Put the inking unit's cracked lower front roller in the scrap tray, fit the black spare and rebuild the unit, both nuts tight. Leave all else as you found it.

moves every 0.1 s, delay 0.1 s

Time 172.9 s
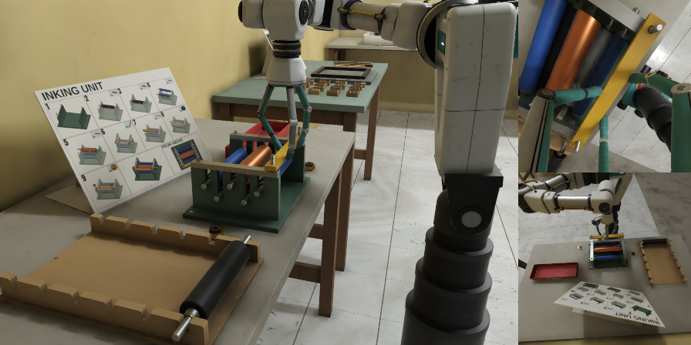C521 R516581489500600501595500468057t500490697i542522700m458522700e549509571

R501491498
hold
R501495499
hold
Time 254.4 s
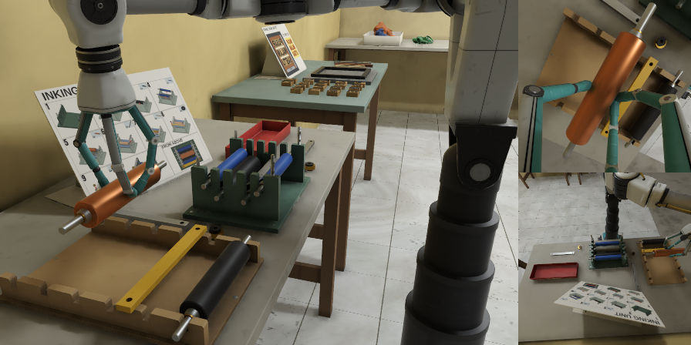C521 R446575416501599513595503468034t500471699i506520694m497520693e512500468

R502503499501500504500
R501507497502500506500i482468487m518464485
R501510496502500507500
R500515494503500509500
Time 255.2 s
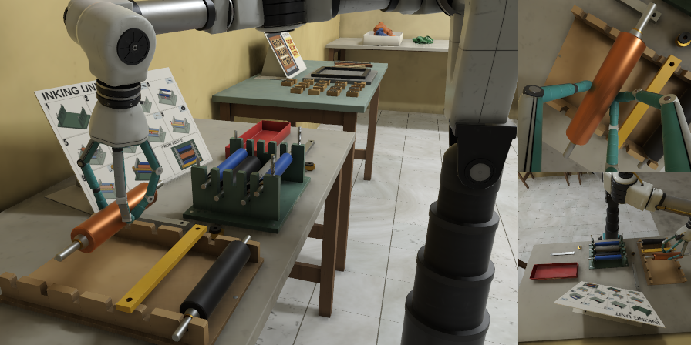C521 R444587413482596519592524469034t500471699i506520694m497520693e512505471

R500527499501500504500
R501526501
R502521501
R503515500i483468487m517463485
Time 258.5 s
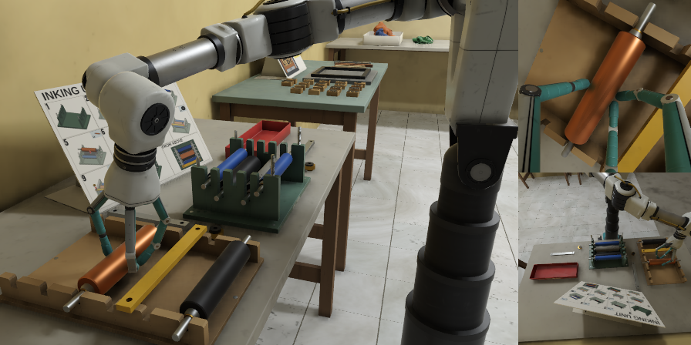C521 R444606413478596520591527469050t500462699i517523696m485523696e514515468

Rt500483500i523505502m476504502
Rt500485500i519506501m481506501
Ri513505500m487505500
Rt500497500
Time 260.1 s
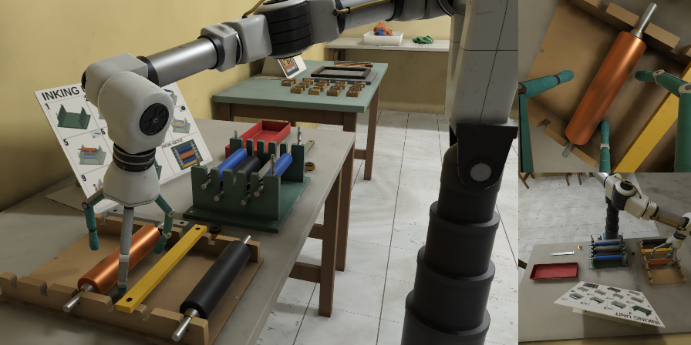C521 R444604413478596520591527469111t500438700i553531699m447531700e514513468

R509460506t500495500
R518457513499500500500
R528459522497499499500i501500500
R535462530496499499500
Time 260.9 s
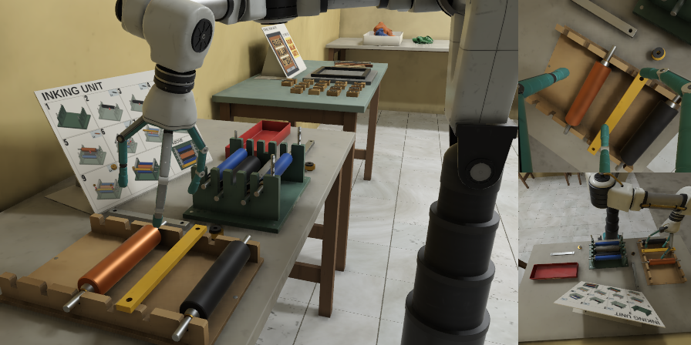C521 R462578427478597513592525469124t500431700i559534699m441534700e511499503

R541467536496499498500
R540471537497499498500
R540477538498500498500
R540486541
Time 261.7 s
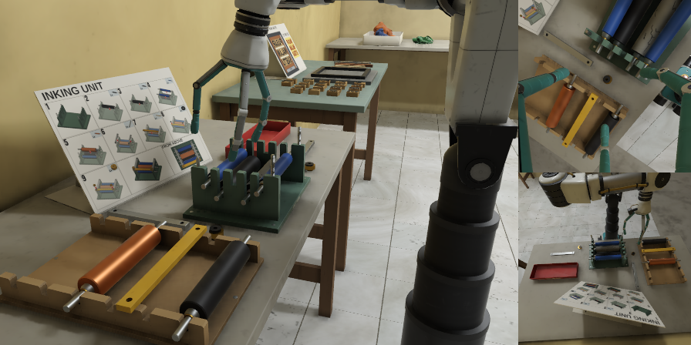C521 R491564456478597507592523469124t500431700i559534699m441534700e525495541

R540499542
R541498541501500500500
R541499541502500501500
R539503539502501503500
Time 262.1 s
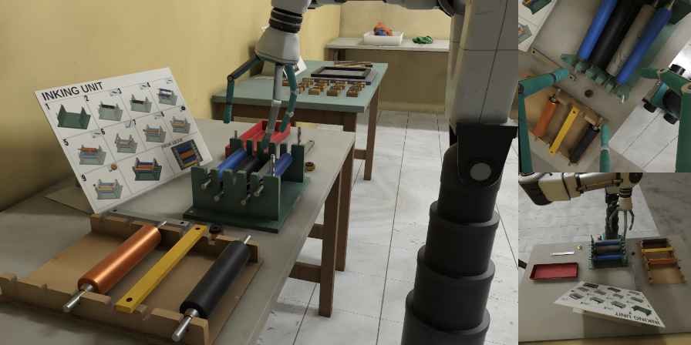C521 R505564473477597508592525469124t500431700i559534699m441534700e537495556

R534510534503501505500e536502534
R524523526504500509500e527508523
R515532517505500512500e515514512
R508532509505500512500
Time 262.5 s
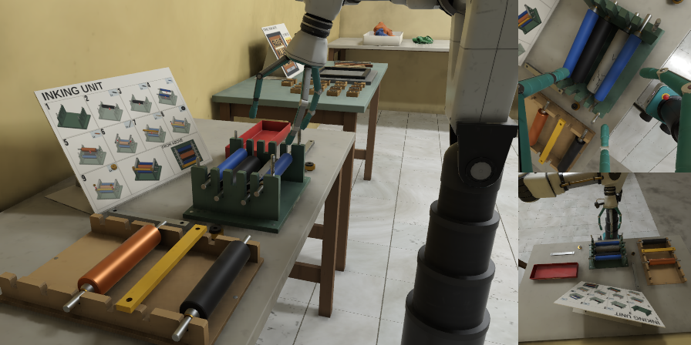C521 R516569485468594511589534470124t500431700i559534699m441534700e547498565

R504525504504500510500
R503519502503500507500
R503518498502500506500e492491494
R503518500502500506500e480455483
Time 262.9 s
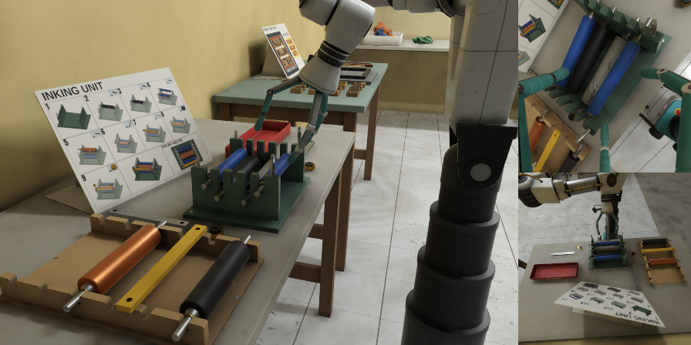C521 R516579488457589515584545471124t500431700i559534699m441534700e545502564

R499520504502500505500e481450483
R495523508e493473493
R493522507e503498503
R493517505
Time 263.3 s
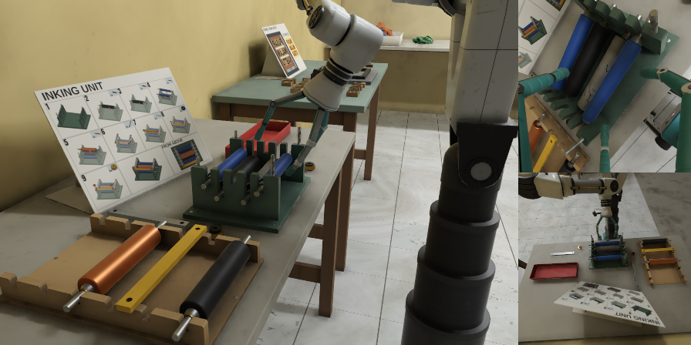C521 R515587489452586517582550472124t500431700i559534699m441534700e540491559

R496509502
hold
hold
R500499498
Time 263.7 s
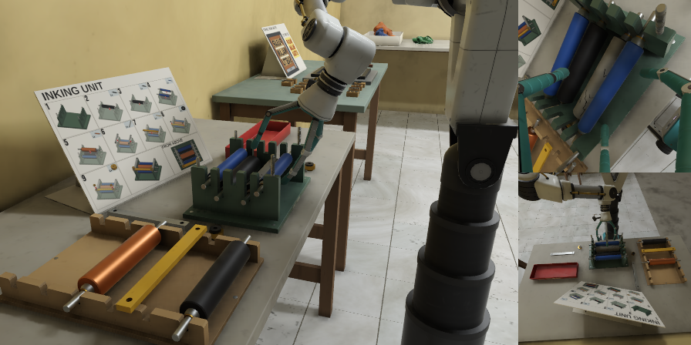C521 R514590490453587517582550472124t500431700i559534699m441534700e540492559

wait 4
R501499498
R501499497
hold
hold
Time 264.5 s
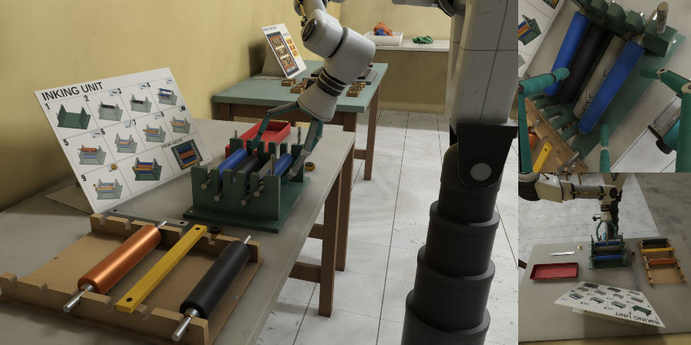C521 R513590490453587517582550472124t500431700i559534699m441534700e540492559

hold
R498502499
R496505500
R495507500
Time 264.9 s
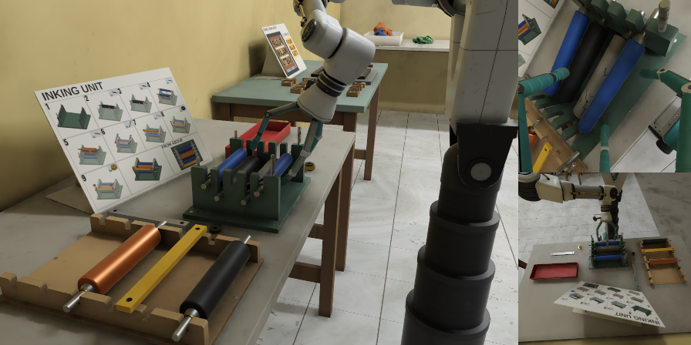C521 R513591490453587517582550472124t500431700i559534699m441534700e540493559

R496507500
R497507500
R498506500
R498505500
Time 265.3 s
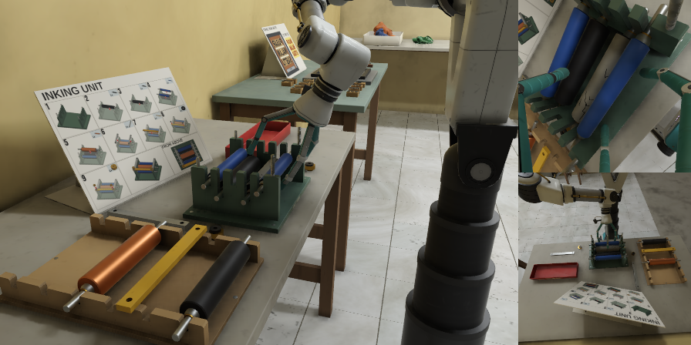C521 R511594490453587517582550472124t500431700i559534699m441534700e540495559

R498504500
hold
hold
hold
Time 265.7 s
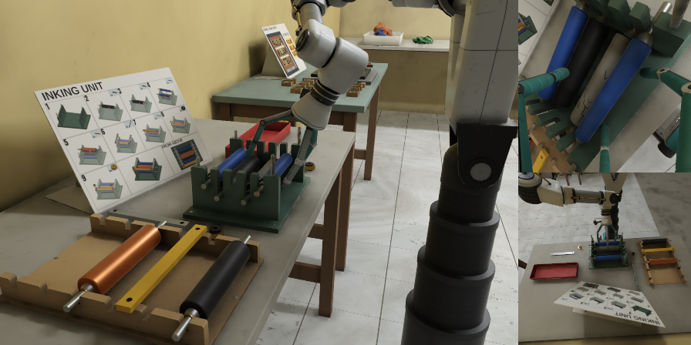C521 R511595491453587517582550472124t500431700i559534699m441534700e540495559

Rt500513500i489494500m510494500
Rt500528500i476486500m524486500
Rt500524501i476486500m524486500
Rt500519501
R500499499t500516501i487492499m511492499
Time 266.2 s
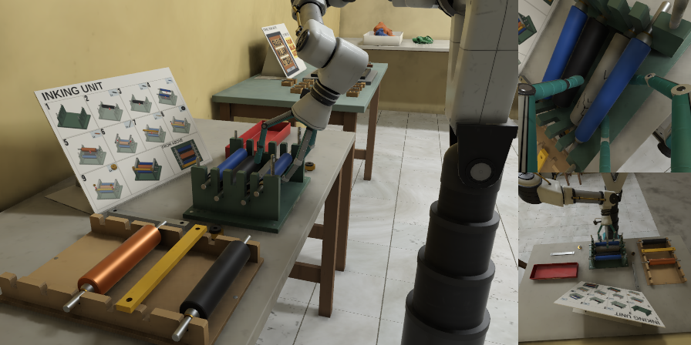C521 R511596491453587517582550472073t500459701i538523700m462523700e540495559

Rt500517500i484489498m514490498
Rt500517499i482486497m517487497
Rt500517498i483485496m517486496
Rt500513499i485485496m515485496
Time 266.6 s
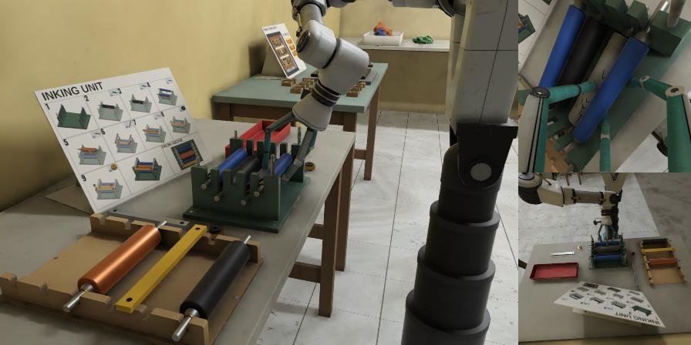C521 R511596491453587517582549472047t500482700i530519700m470519700e540496559

Rt500509499i489486495m512486496
hold
hold
hold
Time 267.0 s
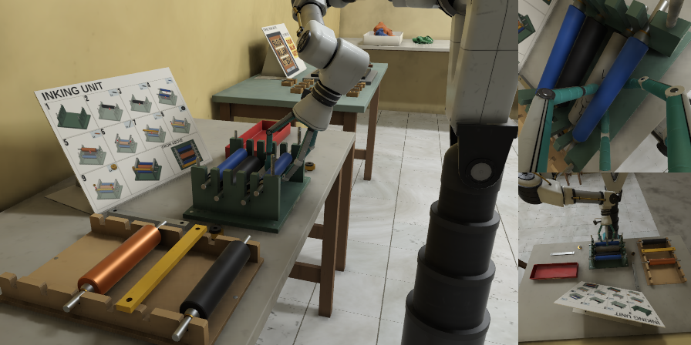C521 R511596491453587517582550472045t500483701i529518699m470518699e540496559

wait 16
R498498499
R499498498
R500499498
R500499497
R500498498t500509498i505502501m495502501
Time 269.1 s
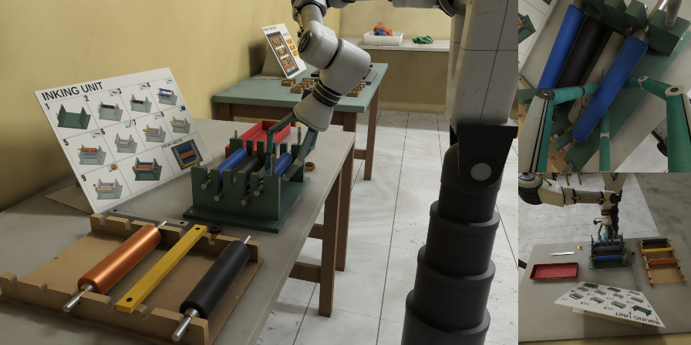C521 R512596490453587517582550472044t500482701i530516698m471516699e540496559

R500496498t500516496i508505502m492505501
R500494499t500522494i510507503m489506502e502493502
R501493499t500524492i510503502m489502501
R503492498t500523491i506498501m492497500
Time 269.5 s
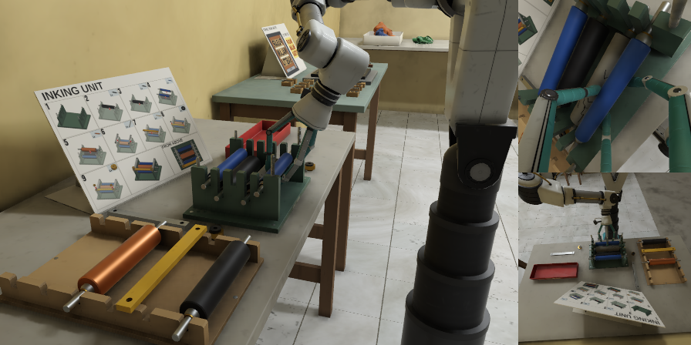C521 R510595491453586517582550472054t500489700i538525701m463525701e539495559

R504491497i500491498m497490498
R505490497
R505490497
R505492497t500496500i491488498m508487499
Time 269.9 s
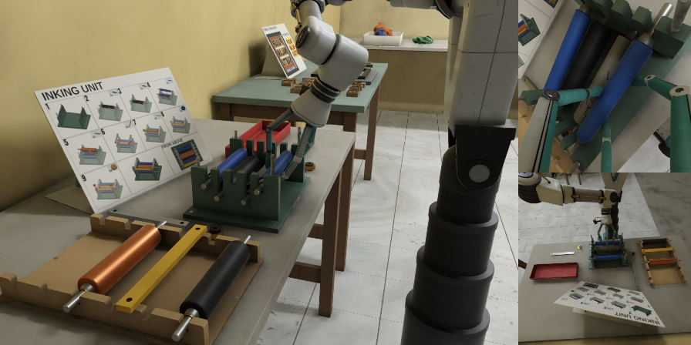C521 R510593491453586517582550472054t500491700i538526700m463526700e540493559

Rt500495500i487482496m512481498
Rt500495499i484479495m514477497
Rt500503498i483481495m516478496
Rt500512496i483486496m517482495
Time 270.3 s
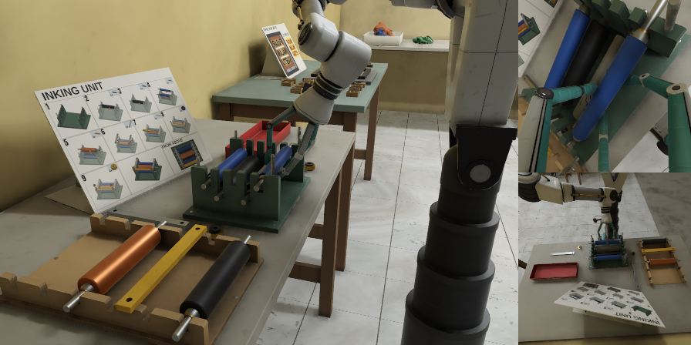C521 R512592490453587517582550472050t500480700i533514699m466515700e540493559

R498496499t500521495i483491497m517486495
R498493499
R498491500t500510499i503506501m500505500
R500490499t500514497i508508501m499505499
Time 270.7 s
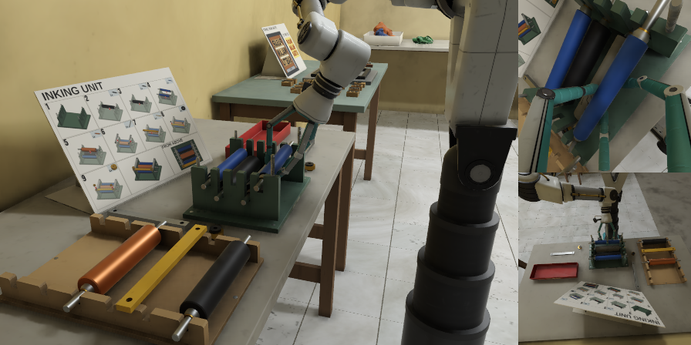C521 R511591490453587517582550472045t500484701i529518699m468519700e540492559

R501489499t500518496i511509502m498504499
R502488498t500518494i511503500m500497498
R504486497t500517493i507496500m501489498
R505485497t500514493i500488499m503481498
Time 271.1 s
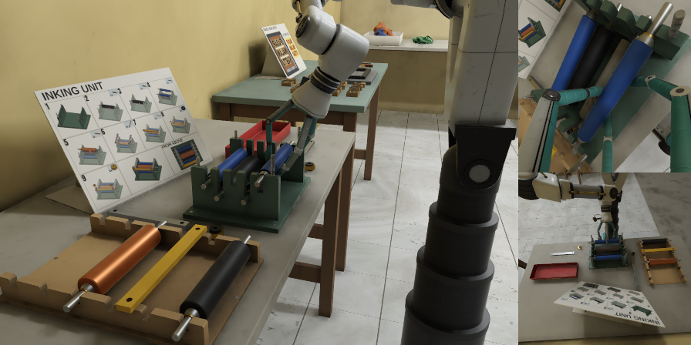C521 R510588491453586517582550472054t500491700i539527700m466527699e541490560

R505484497e506488504
R502483499500500498500t500498500m502491501e508484506
R498483500499500497500t500498500m504488501
R494478500498500495500m506485502
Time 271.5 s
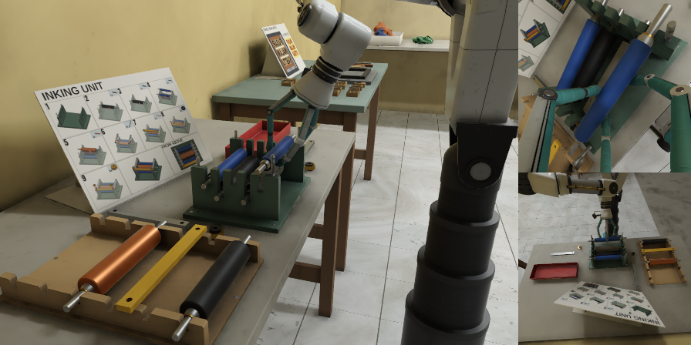C521 R511582491455588516583548472054t500483701i539520700m466520700e542486561

R490472500498500493500t500506498m506483500
R482469497498500494500t500513497m507485499
R473470493499500496500t500520495m508488496
R464474489499500498500e497485494
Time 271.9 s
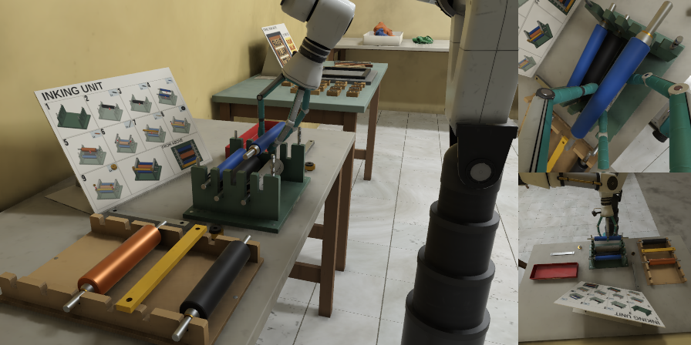C521 R505573490460591514586542471053t500483701i538521700m466516702e546479563

R459479485e489488487
R458487478t500506498m501501498e481493480
R461495471500500501500t500509496m502501497e473500472
R461500467t500512494m502500496e470503468
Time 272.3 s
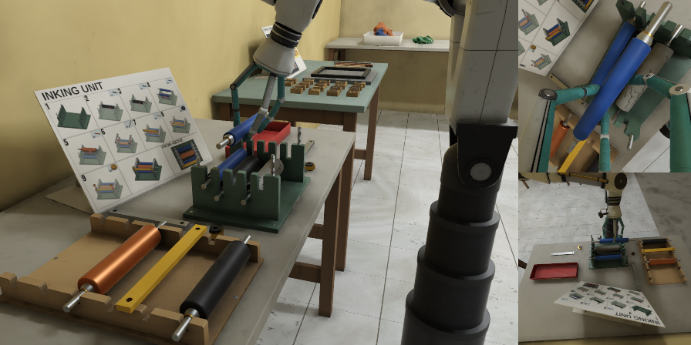C521 R490569483462591514586541470053t500486701i540521700m467523699e539476555

R460502465501500502500t500515494m502495497
R461502464501500503500t500516494m502489499
R462502464t500516495m501482501
R462502465500500503500
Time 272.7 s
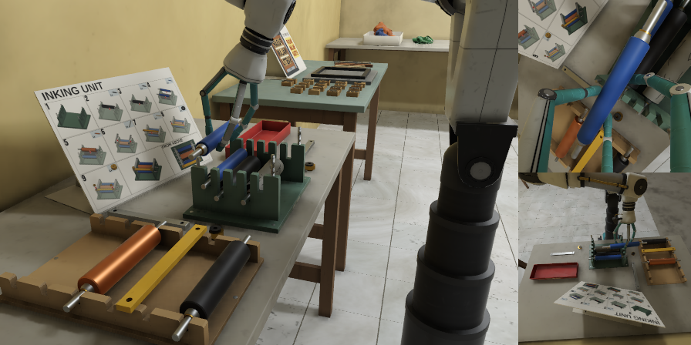C521 R475570471460590515586543471053t500489699i540523700m467524698e527478542

R461502465
R461503465500500502500e480508465
R460503464500499502500e480507462
R461504464500499503500
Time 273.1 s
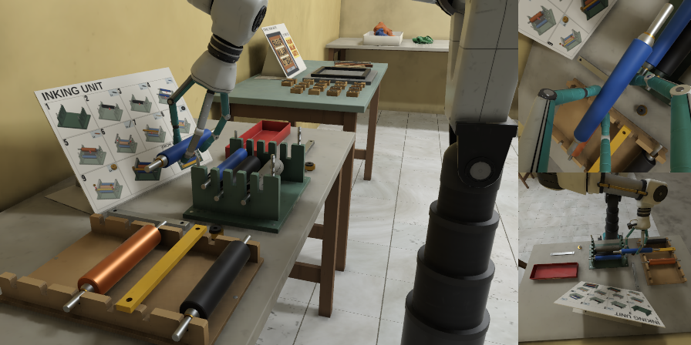C521 R460572459458590516585544471053t500488699i539524700m466521700e519481528

R461505464
R461504464501500503500
R460503464
R460502464501500503500
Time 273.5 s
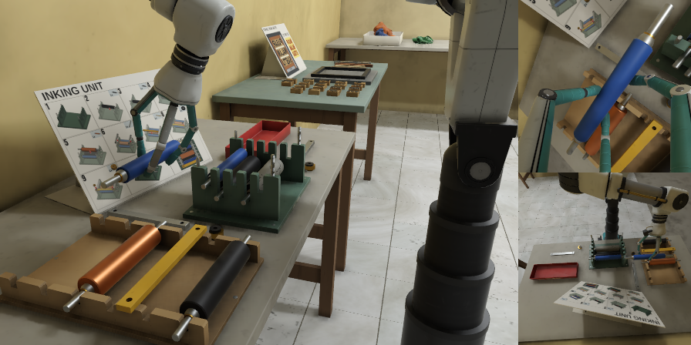C521 R445574447457589516584546472053t500488699i539524700m466521700e513485513

R459501466
R461501467500500503500
R462504467
R464509468
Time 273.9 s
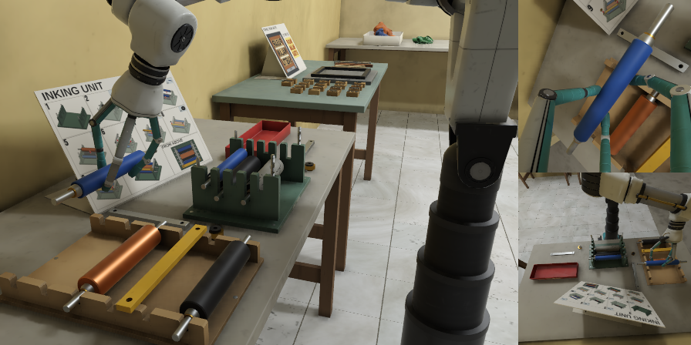C521 R430576435455588517583548471053t500488699i539524700m466521700e510490496

R467516471500499502500
R470525476
R473532481
R480536486500500502500
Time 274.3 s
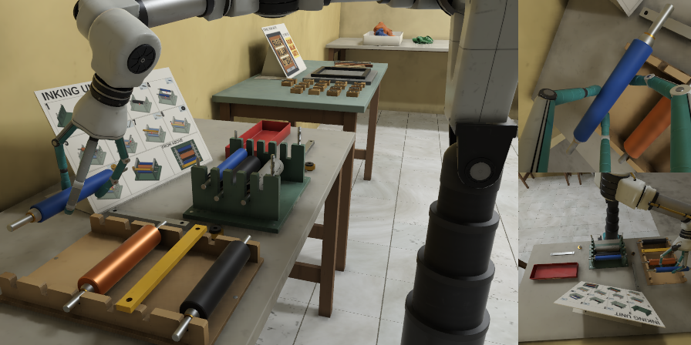C521 R418584426454587517583549472053t500488699i539524700m466521700e510500478

R488536490
R496531494
R500526498
R501518501
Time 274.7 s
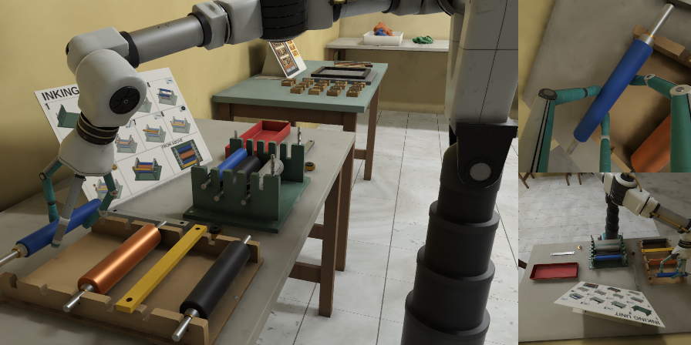C521 R415597423453587517582550472053t500488699i539524700m466521700e513508469

R502512502
R502505501
hold
R501498500
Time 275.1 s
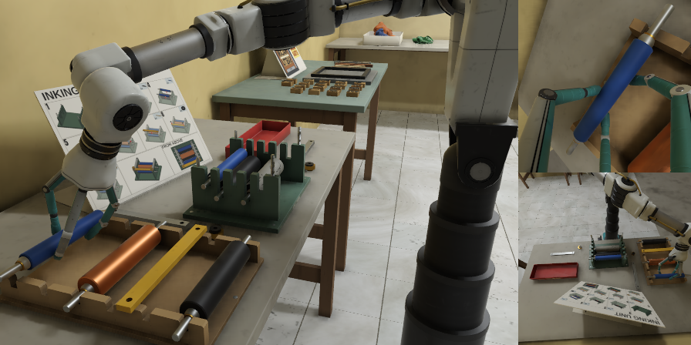C521 R415601423453587517582550472053t500488699i539524700m466521700e513511469

hold
hold
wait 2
R502497501
R503497502
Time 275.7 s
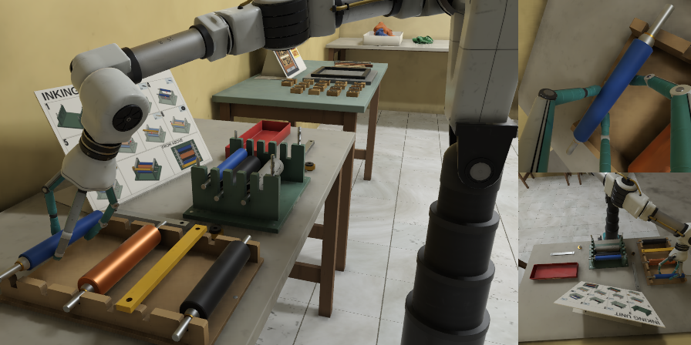C521 R414601423453587517582550472053t500488699i539524700m466521700e513511469

hold
hold
R502497500
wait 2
R499498497501498500500e503510493
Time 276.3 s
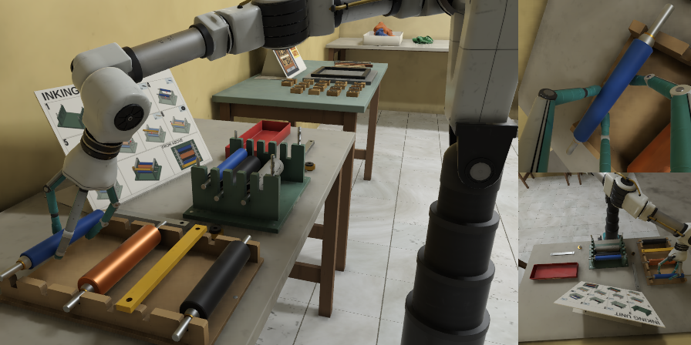C521 R415600424453587517582550472053t500488699i539524700m466521700e513510470

R497500497502497499500e505517489
R499503498502498499500e505516490
R501503501
R502500501
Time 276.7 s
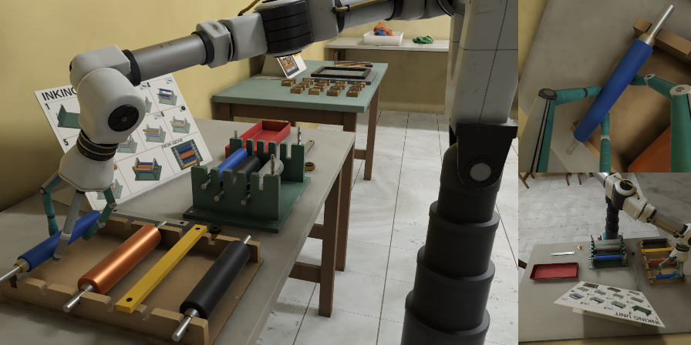C521 R414602423454587517583549475053t500488699i539524700m466521700e514515467

hold
R502498500
hold
hold
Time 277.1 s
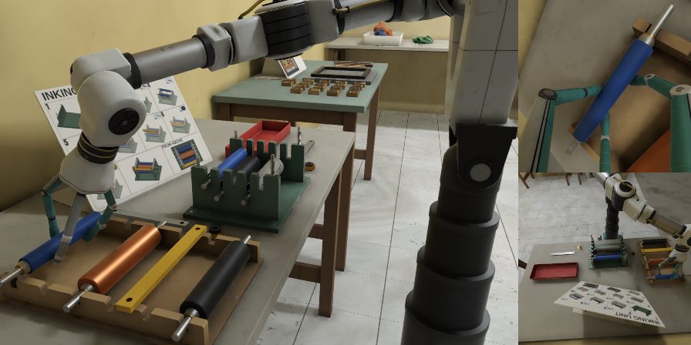C521 R414602423453587517583550475053t500488699i539524700m466521700e514515468

hold
R502499500
R502500500
R502502500e502507496
R502503500e503510497
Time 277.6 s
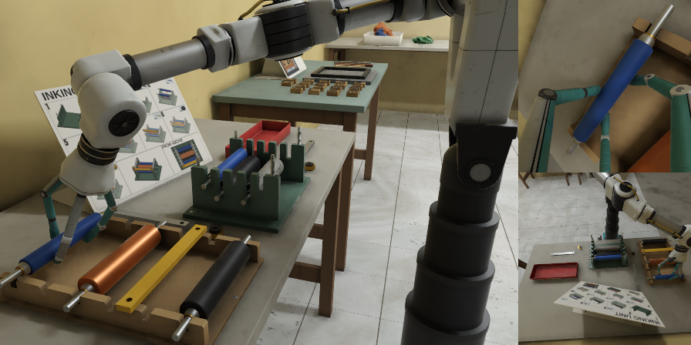C521 R414603423453587517583550475053t500488699i539524700m466521700e514516467

R502504500e503512497
R502503501e503512497
R502503500e503511497
R502503500t500504500m503499500e503511497
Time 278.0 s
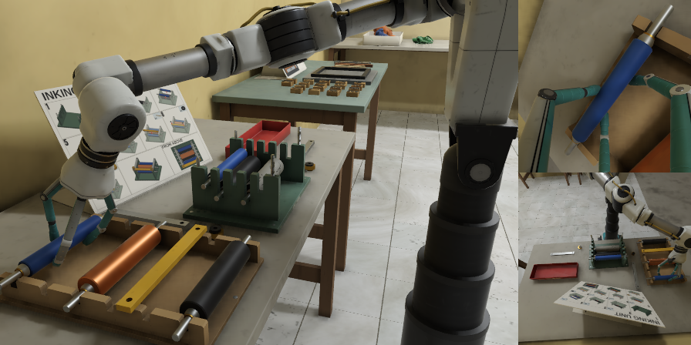C521 R413604424453587517583550475052t500487700i539523700m466519700e515520467

R503504499t500505500m504499500e504512497
R502502500t500508499m506499500e504512498
R502500500t500512496m504499499e503508498
Rt500516495m500500499
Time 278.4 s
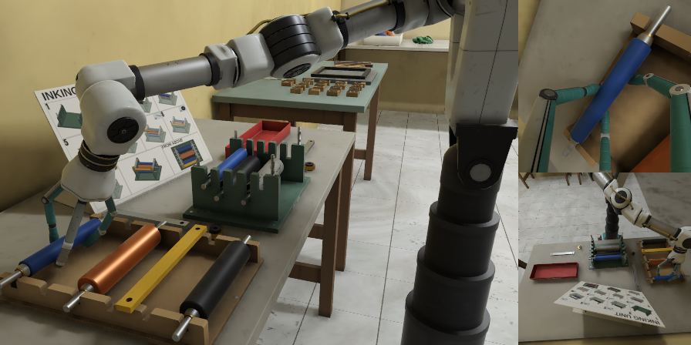C521 R413605424453587517583550474050t500486701i539522700m470519699e517524467

Rt500518493m496500500
hold
hold
Rt500503498
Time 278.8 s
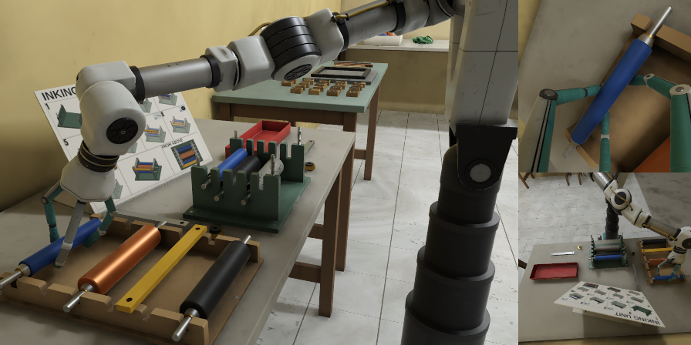C521 R413605424453587518583550474051t500487700i538523700m467520700e517524467

Rt500505498m499498501
Rt500507497m500498500
R503498500501499500500t500512496m501500500
Rt500516495
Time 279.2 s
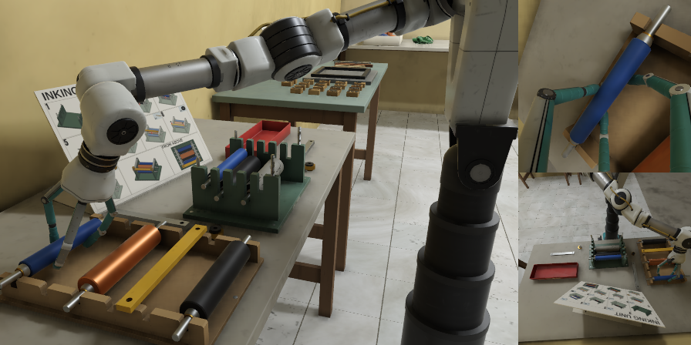C521 R414606424453587518583550475052t500485700i538522700m467518700e517524467

R504499500t500519495
R503500500501499500500
hold
Rt500505498
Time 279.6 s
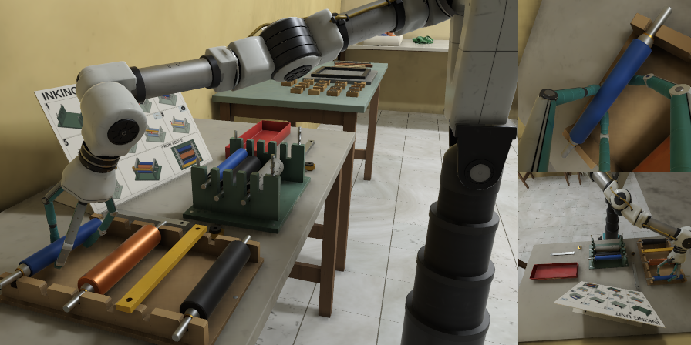C521 R414605424453586518583550475051t500487701i538523700m467519700e517524467

Rt500507497
Rt500509496
Rt500514494
Rt500518493
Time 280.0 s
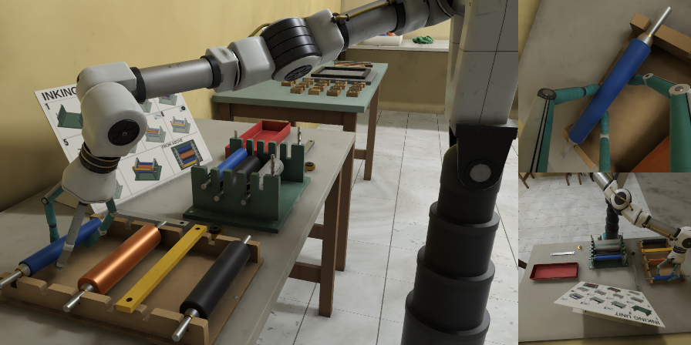C521 R414606424453586518583550476051t500485700i538522700m467519700e517525467

Rt500522492
hold
R504499500
R505499501t500503500e499498501
